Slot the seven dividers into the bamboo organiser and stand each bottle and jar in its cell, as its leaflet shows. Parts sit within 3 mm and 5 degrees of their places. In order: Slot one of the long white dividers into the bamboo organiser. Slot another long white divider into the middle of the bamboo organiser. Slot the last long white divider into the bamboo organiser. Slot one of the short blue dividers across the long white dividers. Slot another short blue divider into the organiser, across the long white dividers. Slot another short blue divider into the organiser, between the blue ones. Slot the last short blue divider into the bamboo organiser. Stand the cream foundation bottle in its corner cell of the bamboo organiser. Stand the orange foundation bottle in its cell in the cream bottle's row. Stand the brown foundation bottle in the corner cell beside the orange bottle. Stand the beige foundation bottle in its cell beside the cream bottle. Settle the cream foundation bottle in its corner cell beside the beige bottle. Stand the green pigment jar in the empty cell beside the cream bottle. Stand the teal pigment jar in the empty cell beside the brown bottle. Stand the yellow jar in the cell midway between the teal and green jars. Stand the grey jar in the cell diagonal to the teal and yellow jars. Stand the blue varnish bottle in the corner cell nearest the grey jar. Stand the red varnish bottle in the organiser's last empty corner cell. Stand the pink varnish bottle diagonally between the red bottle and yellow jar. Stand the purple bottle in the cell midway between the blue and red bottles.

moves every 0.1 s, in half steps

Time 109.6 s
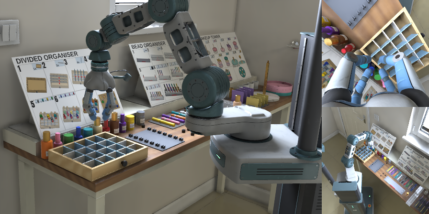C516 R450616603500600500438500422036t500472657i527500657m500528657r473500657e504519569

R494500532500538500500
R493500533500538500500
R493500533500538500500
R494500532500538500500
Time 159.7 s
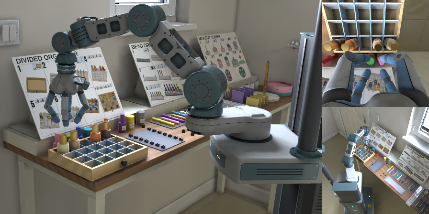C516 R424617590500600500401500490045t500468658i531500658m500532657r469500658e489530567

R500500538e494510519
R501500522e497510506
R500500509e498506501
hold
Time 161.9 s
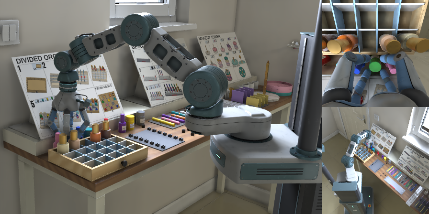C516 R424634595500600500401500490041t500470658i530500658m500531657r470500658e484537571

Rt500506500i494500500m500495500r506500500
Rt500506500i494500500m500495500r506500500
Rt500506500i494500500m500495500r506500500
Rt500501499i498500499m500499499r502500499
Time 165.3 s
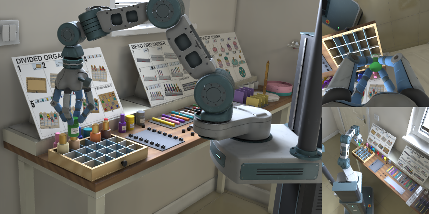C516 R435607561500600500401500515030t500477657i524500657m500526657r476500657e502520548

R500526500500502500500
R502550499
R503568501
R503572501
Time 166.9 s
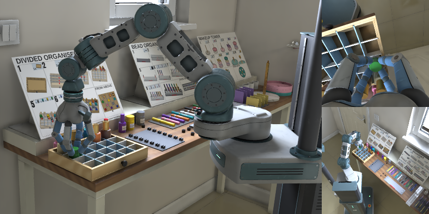C516 R435632561500600500401500516032t500476657i525500657m500527657r475500658e494528549

Rt500497500i503500500m500503500r497500500
hold
hold
R501498502i501500500m500499500r499500500
R501488502t500499500i501500500
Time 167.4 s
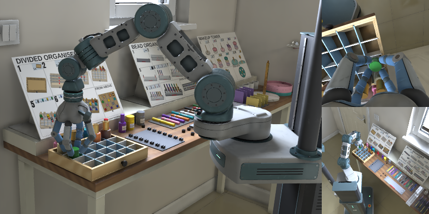C516 R435632561500600500401500516036t500474657i527500657m500529657r473500658e494528549

R500474500t500498500
R500452500t500498501
R501436502
R501434511500498500500
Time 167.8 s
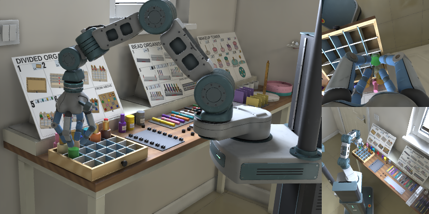C516 R435623561500600500401500516037t500472657i528500657m500528657r472500658e498524549

R501444522500496500500
R504464550500492500500
R506484576500490500500m500501500
R508498596500488500500
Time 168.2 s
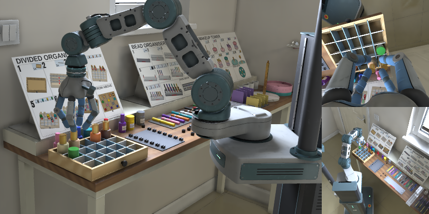C516 R436615571500600500401500511037t500472658i528500657m500528657r472500658e500521553

R507500603500486500500e492510549
R508500604500484500500
R509500602500484500500
R508502600500486500500
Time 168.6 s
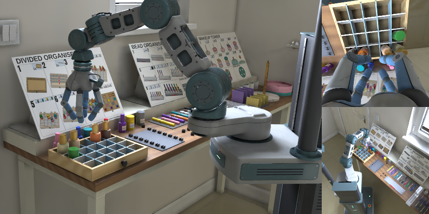C516 R437614593500600500400500500038t500472658i528500657m500529657r472500658e498523565

R507504594500488500500
R505506579502488499500
R505508561502490499500
R502510538
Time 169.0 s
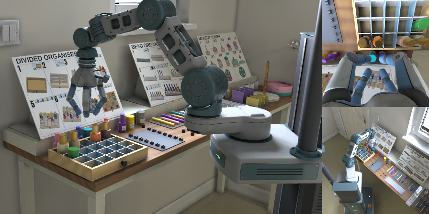C516 R438616610500600500400500491038t500472658i528500657m500529657r472500658e496526575

R502510521500498500500
hold
hold
hold
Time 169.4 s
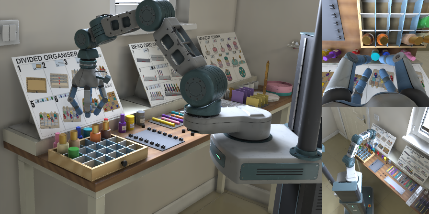C516 R438617613500600500401500490038t500472658i528500657m500529657r472500658e495526577

hold
hold
R500510500t500497500i504500500m500503500r496500500
R500524500
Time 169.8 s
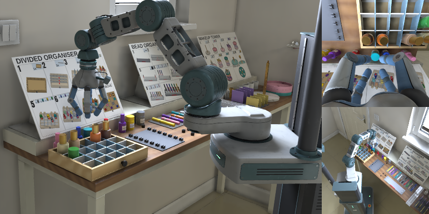C516 R438618613500600500401500490040t500471658i529500657m500530657r471500658e495527577

R500542500
R500556500
R500558500501500502500
R500552500
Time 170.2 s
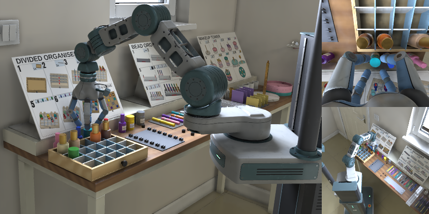C516 R438630613500600500401500490044t500469658i532500657m500531657r468500658e492530579

R500536500
R500522500
hold
R500502500
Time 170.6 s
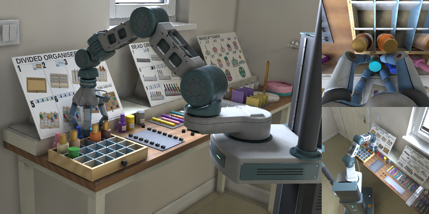C516 R438634613500600500401500490044t500469658i532500657m500531657r468500658e491532580

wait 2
Rt500506500i495500500m500496500r505500500
hold
Ri495500500m500496500r505500500
Rt500506500i495500500m500496500r505500500
Rt500506500i495500500m500496500r505500500
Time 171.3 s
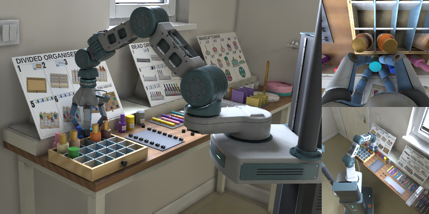C516 R438634613500600500401500490034t500475658i526500658m500528657r473500658e491532580

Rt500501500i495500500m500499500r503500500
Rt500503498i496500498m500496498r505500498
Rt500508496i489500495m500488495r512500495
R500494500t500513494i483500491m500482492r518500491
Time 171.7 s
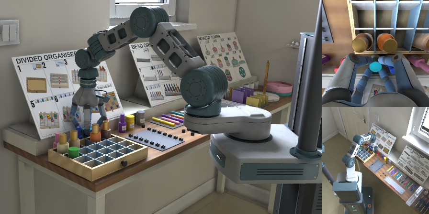C516 R438634613500600500401500490031t500477657i524500657m500527657r475500658e491532580

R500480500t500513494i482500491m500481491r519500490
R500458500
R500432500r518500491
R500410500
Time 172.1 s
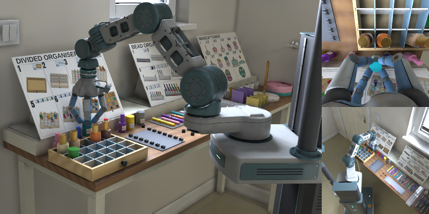C516 R438623613500600500401500490029t500479656i524500657m500528657r476500657e493528578

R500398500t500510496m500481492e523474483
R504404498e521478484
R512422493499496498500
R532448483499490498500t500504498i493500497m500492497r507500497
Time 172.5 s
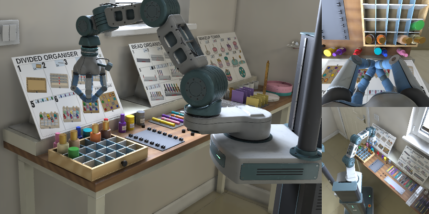C516 R440604612500600500401500488006t500488653i510500651m500512651r490500651e499523575

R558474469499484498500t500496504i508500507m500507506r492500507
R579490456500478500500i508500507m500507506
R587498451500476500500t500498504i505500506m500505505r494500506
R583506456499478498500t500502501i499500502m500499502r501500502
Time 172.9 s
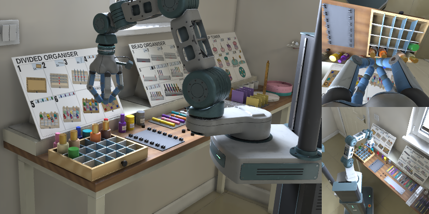C516 R457602603499600500404499473015t500484657i517500658m500518657r483500657e511515566

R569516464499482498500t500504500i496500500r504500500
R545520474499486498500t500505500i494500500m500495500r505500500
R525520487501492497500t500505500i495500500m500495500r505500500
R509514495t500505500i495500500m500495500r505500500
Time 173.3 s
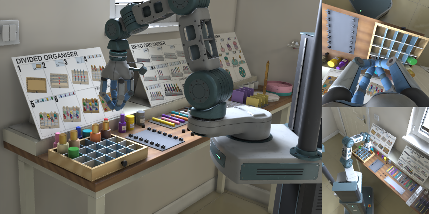C516 R465606599500600500407500464006t500489658i512500658m500513658r487500658e519512560

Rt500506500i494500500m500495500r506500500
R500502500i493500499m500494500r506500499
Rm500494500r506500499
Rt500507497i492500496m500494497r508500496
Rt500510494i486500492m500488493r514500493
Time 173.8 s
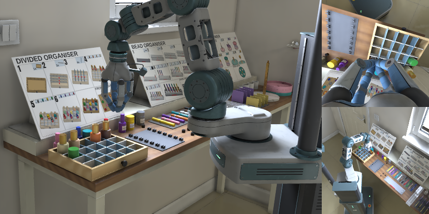C516 R465607599500600500406500465002t500490659i511500659m500511659r489500659e518512560

Rt500512493i483500491m500485491r517500491
Rt500516491i477500487m500480488r522500487
Rt500516491i477500486m500479487r523500486
R495502503t500513492i481500488m500483489r519500488
R485504506500502500500t500496498i498500495m500499496r502500495
R472510510500506500500t500480500i517500498m500518499r483500498
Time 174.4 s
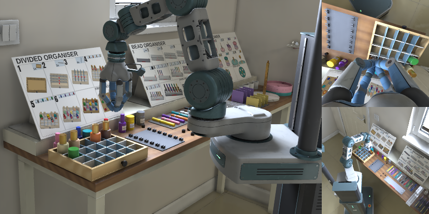C516 R463607600500600500406500466004t500489658i511500658m500511657r489500658e517512561

R457518516500510500500t500477499i518500498m500520499r480500499
R446520522498512501500t500482500i521500500m500521501r479500500
R441522525498512501500t500490500
R441522525501512502500t500496500i508500501
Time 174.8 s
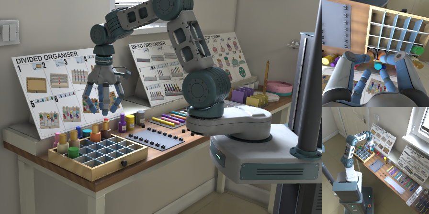C516 R452612604501600500403501474046t500467658i532500657m500532657r468500657e508517567

R441522522501512502500
R445520520501512502500
R449518523501512502500i501500500
R457514518501510502500
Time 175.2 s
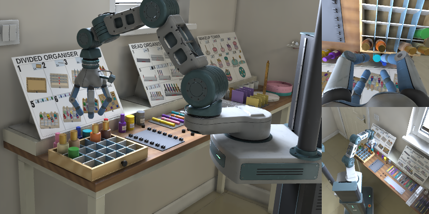C516 R440616608501600500402501483049t500466658i534500658m500534658r467500657e498523573

R472510510
R485506506501502502500
hold
hold
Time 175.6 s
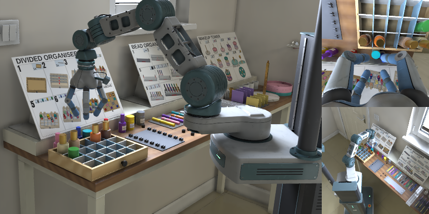C516 R437617609500600501401500484049t500466658i534500658m500534658r466500657e495526575

hold
R500508500496502497500
R498516501494504492500
R497528504489504488500
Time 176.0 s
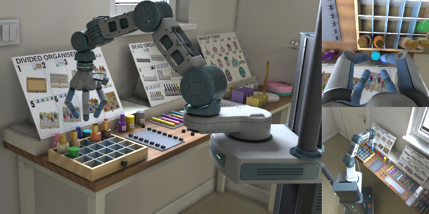C516 R437619609504600497401503486049t500466658i534500658m500534658r466500657e493527577

R497534504488504486500
R497542504490504489500
R499546503494502494500
R500546500e485528506
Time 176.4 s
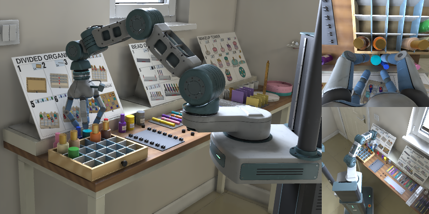C516 R437629610511599491401510488049t500466658i534500658m500534658r466500657e487534583

R500540500
R501532497
R500522500
R500510500
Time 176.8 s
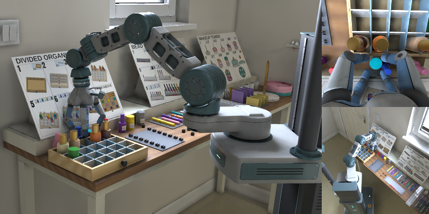C516 R437634610510599492401509488048t500466658i534500658m500533657r466500657e486537583

Rr499500501
hold
R501504502499500498500m500502501
hold
hold
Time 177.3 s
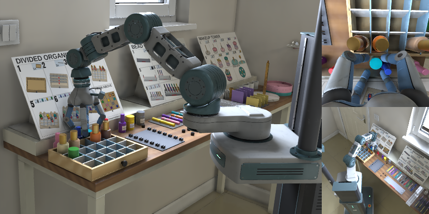C516 R437634610510599491401509488048t500466658i534500658m500533657r466500658e486537583

R501502502500500500500m500503501
R501500502501500502500
R502500504504498503500
R503500505505496504500
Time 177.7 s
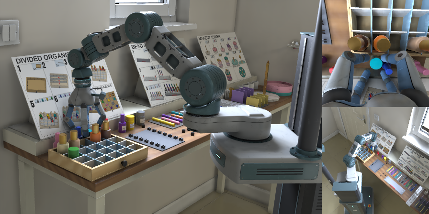C516 R437634610508599493401507487050t500466658i534500658m500535658r466500658e487536583

R503500505506496506500m500500501
R505502504506498506500m500499500
R504502503506498508500
R504502503506498508500r499500500
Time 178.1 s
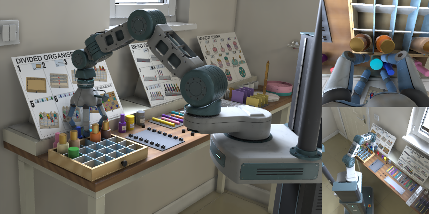C516 R437634611503600497401502485049t500466657i534500658m500535658r466500658e489534581

R501502502505498504500
R499502503503500501500
hold
R500502500
Rt500505500i495500500m500494500r505500500
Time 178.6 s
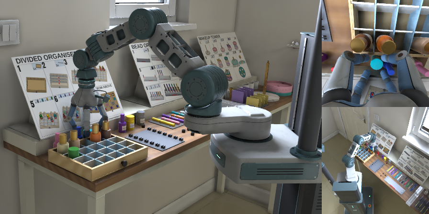C516 R438634611501600499401501485049t500466658i535500657m500534658r466500658e490533580

hold
Rt500505500i495500500r505500500
Rt500505500i495500500m500494500r505500500
Rt500505500i495500500m500494500r505500500
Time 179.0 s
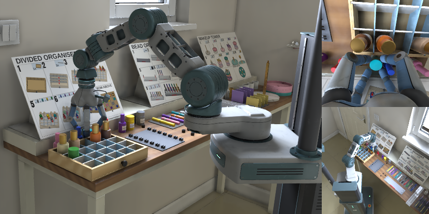C516 R437634611501600499401501485036t500473658i530500658m500527658r472500658e490533580

Rt500505500i494500500m500494500r505500500
Rt500505500i494500500m500494500r505500500
Rt500500499i500500499m500499500r505500500
Rt500500499i500500499r505500500
R500500500t500504499i494500498m500494498r503500499
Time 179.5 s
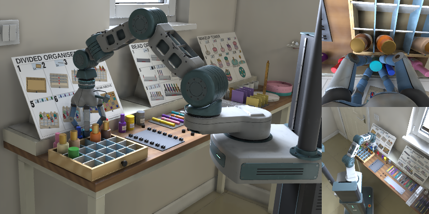C516 R437635612501600499401501485032t500474658i529500658m500525659r477500658e490533580

R500488500t500509497i487500496m500487495r508500496
R500472500t500512496i483500494m500483493r512500494
R500444500
R500420500r512500494
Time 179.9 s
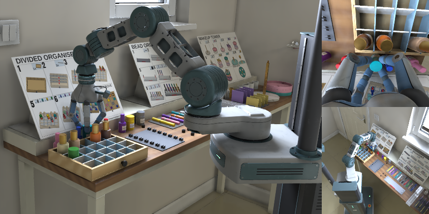C516 R437628611501600499401501485029t500476658i527500658m500524658r478500657e492531578

R500404500i484500493m500483492r513500493
R500402500t500512495i482500492m500481491r515500493
R507414496500498500500t500513494i480500491m500479490r516500492
R519432490500496500500t500514494i479500491r517500492
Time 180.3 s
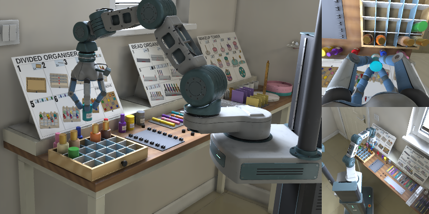C516 R438609611501600499401501484029t500476658i527500658m500524658r479500657e497524576

R545458478500490500500
R569482468500484500500t500511495i482500492m501481491r514500493
R585496460500482500500t500510496i484500493m501483492r512500494
R589502458500480500500t500511495i482500492m501481491r514500493
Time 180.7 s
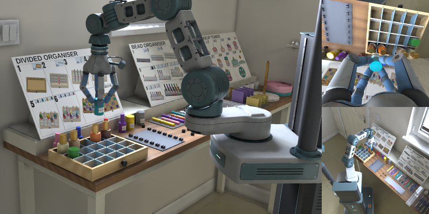C516 R451603605500600500403500475029t500476658i527500658m500524658r479500657e508516568

R576510464500482500500t500513494i480500491m501480490r516500492
R558516472500488500500m501479489r517500491
R536518483499492498500m501479489
R518516491m501479490
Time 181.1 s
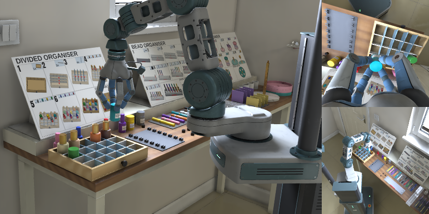C516 R464606599499600500406499465029t500476657i527500658m500524658r479500657e518512561

R505510497t500510496i485500494m501484493r511500495
Rm501484493
Rm501484493
Rm501484493
hold
Rm501484493
Rm501484493
Rm501484493
R500502500m501484493
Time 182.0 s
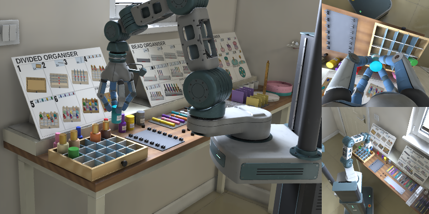C516 R465607599500600499406500465029t500476658i527500658m500524658r479500657e518512561

R500512500m502484493
R503526501m502484493
R503548501500502500500m502484493
R503568501503504501500m502484493e478518509
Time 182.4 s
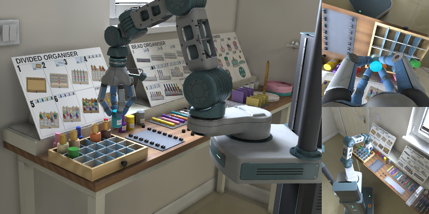C516 R465613599500600499406500465029t500476658i527500658m500524658r479500657e516513562

R503572501i484500493m502483492r512500494
R502564499500502500500t500511495i482500492m502481491r514500493
R500556500t500513495i480500491m502479490r516500492
R500550500t500513494i479500490m502479489
